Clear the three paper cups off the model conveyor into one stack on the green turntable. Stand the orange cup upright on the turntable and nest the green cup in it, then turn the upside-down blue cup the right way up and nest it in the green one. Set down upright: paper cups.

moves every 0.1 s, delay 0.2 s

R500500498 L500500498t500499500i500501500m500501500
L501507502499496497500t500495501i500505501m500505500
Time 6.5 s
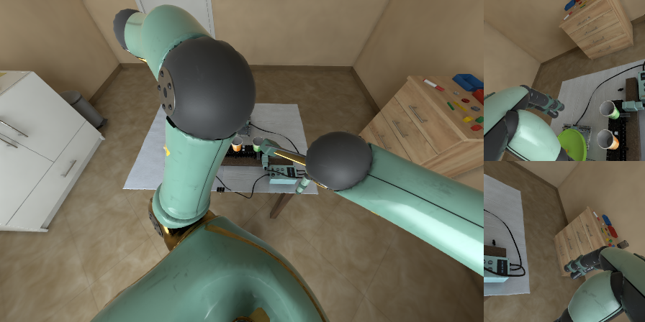C557 R541577292500600500572500569081t513490603i518589604m503589605e561528232 L484569336500600500428500431081t513510603i518411604m503411605e496520279

L503517508497490493500i500506501
L505531514495483488500t500493501i500507501m500505500
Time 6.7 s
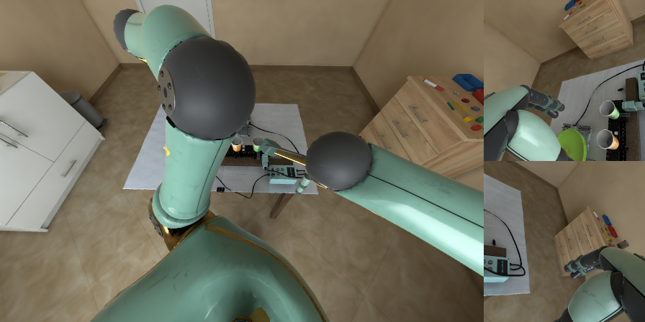C557 R541577292500600500572500569081t513490603i518589604m503589605e561528232 L484569336501600500429500430081t513509604i518412605m503411605e496520279

L507543519494476484500m500505500
L508551519493473482500t500499500i499500500m500501500
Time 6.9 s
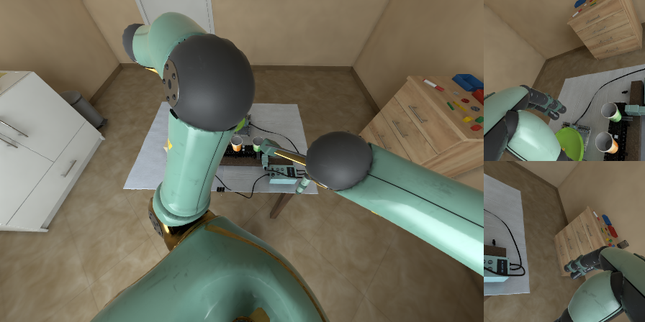C557 R541577292500600500572500569081t513490603i518589604m503589605e561528232 L485574339508600497436503423078t513506604i518417605m503415605e496520282

L508554517493472481500t500489501i500506501m500503500
L507552512494474483500t500499500i500500499m500501500
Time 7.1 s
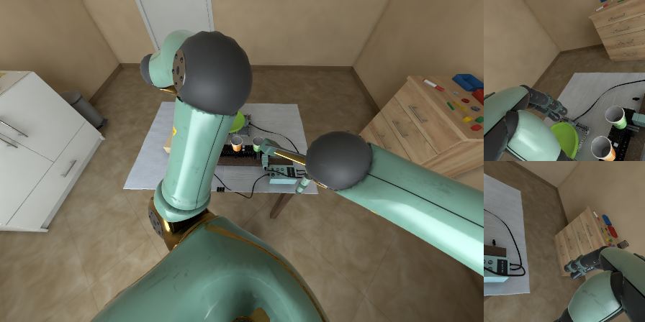C557 R541577292500600500572500569081t513490603i518589604m503589605e561528232 L487585344522597495453506412071t513502605i518420606m504418605e496522287

L506548508494478486500t500488501i500507501m500505500
L506541505495481488500t500503499i500497499m500501500
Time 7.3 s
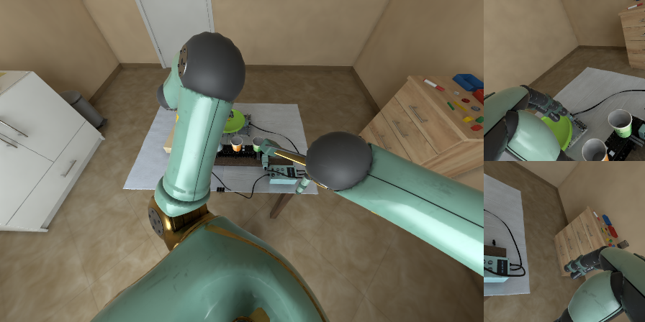C557 R541577291500600500572500569081t513490603i518589604m503589605e561528232 L489597347537593495473506404066t513498605i517422606m504419605e494525295

L506533502497485490500t500504499i500498499
L504526501498489493500i500497499
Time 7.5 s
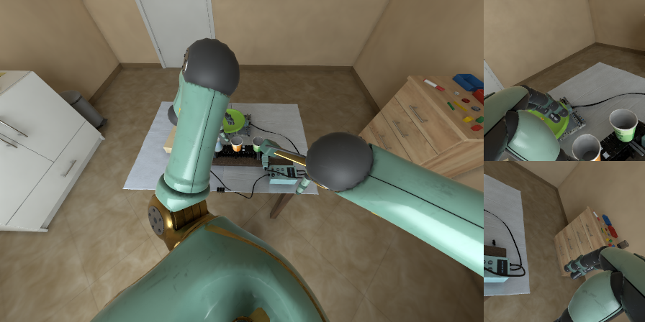C557 R541577291500600500572500569081t513490603i518589604m503589605e561527231 L491607349547588498488503401060t513495606i517424606m504421605e493529302

L503519500498492495500
L502511500499495497500
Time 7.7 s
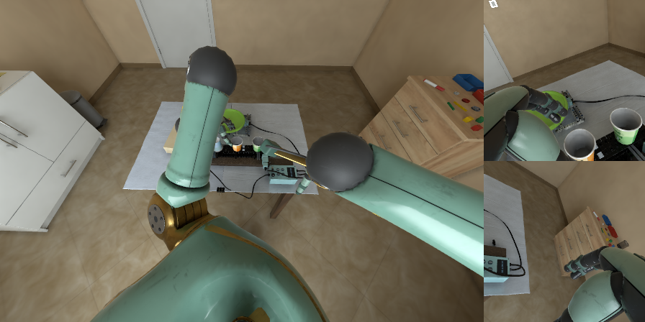C557 R541577291500600500572500569081t513490603i518589604m503589605e561527231 L493614350553585501499502400066t513499605i517421605m504420605e491533308

hold
hold
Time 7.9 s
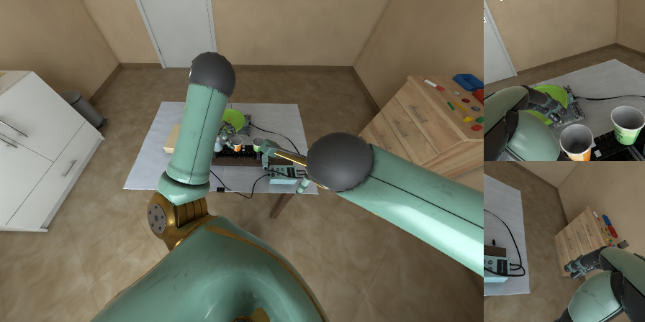C557 R541577291500600500572500569081t513490603i518589604m503589605e561527231 L493618350556583502504500400068t513500604i517420605m504420605e491536311

L500499498500500500500
hold
L501502501
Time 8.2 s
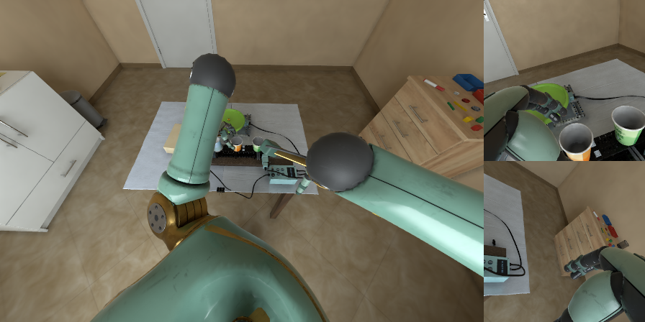C557 R541577291500600500572500569081t513490603i518589604m503589605e561527231 L493618351556583503505500400068t513500604i517420605m504420605e491537312

L505512510
L509521518
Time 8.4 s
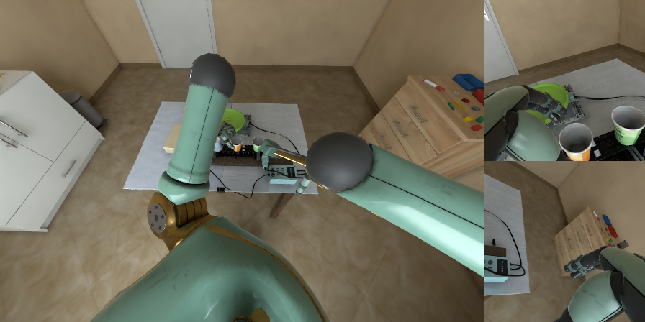C557 R541577291500600500572500569081t513490603i518589604m503589605e561527232 L493618351556583503505500400068t513500604i517420605m504420605e491537312

L507522515e505523513
L503519508
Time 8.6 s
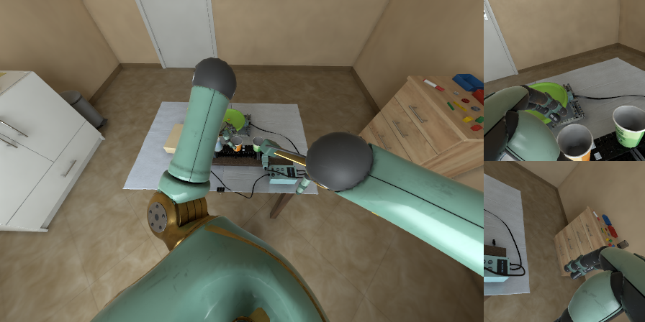C557 R541577291500600500572500569081t513490603i518589604m503589605e561527232 L495622354556583503505500400068t513501604i517420605m504420605e491539314

L501514502
L500510499t500494500i500506500m500505500
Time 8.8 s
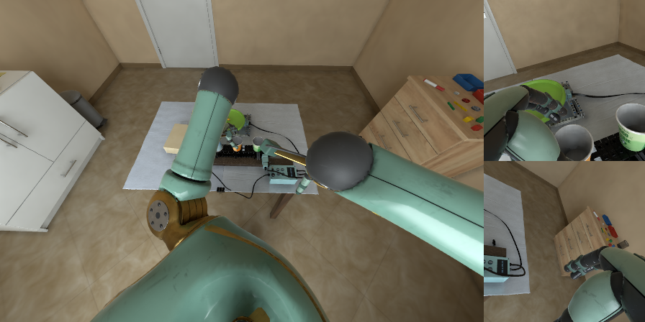C557 R541577291500600500572500569081t513490603i518589604m503589605e561527231 L496627357556583503505500400068t513501604i517420605m504420605e492544316

L499506498t500487500i500513500m500512500
L500504498m500512500
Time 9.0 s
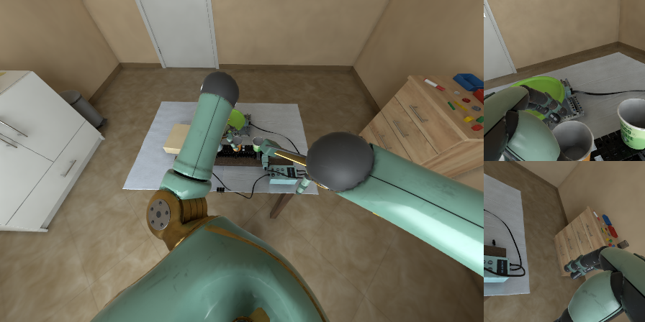C557 R541577291500600500572500569081t513490603i518589604m503589605e561527231 L496629358556583503505500400068t513500604i517421605m504420605e492547318

Lt500494500i500504500m500502500
Lt501483498i500511499m500505499
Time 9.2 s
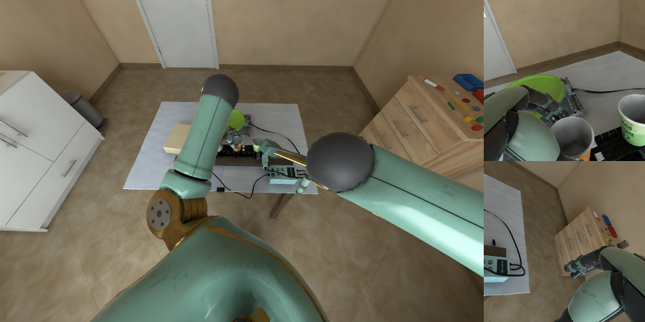C557 R541576291500600500572500569081t513490603i518589604m503589605e561527231 L496631358556583503505500400051t513492605i517429605m504428605e492549319

L500499499t500496500i500504500m500502500
Lt501486498i500511499m500507499
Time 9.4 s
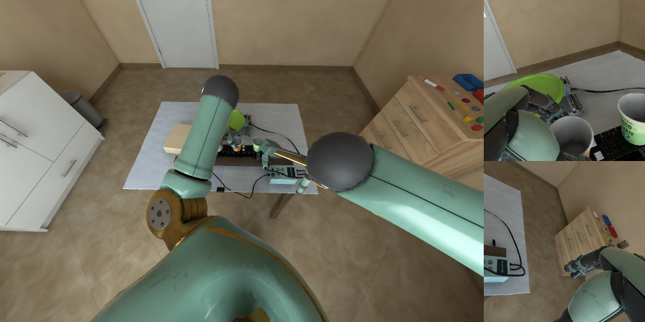C557 R541577291500600500572500569081t513490603i518589604m503589605e561527231 L496631358556583503505500400045t513489604i517432605m504430605e492549319

L500497499t502477494i500518496m500509498
L500493499t501483497i500512498m500505499
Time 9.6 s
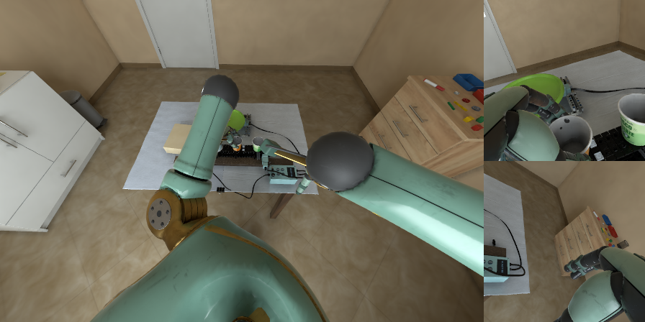C557 R541577291500600500572500569081t513490603i518589604m503589605e561527231 L496631358556583503505500400041t513486604i518433605m504432605e492549319

L500486498t501487498m500505500
L498482501500499500500t501492499i499507499m500503500
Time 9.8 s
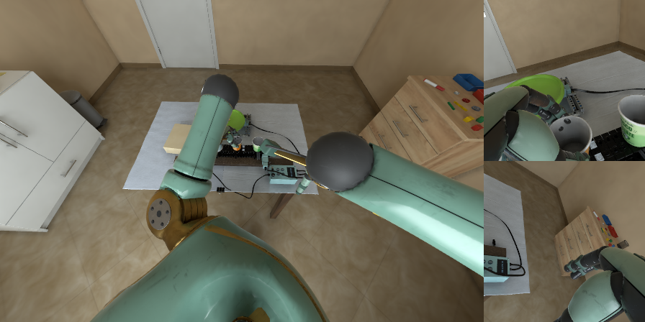C557 R541577291500600500572500569081t513490603i518589604m503589605e561527231 L496630358556583503505500400037t513484604i518436605m504435605e492549319

L493482513500496500500t501496499i499505500
L487485526500492501500t500498500i499503500m500501500
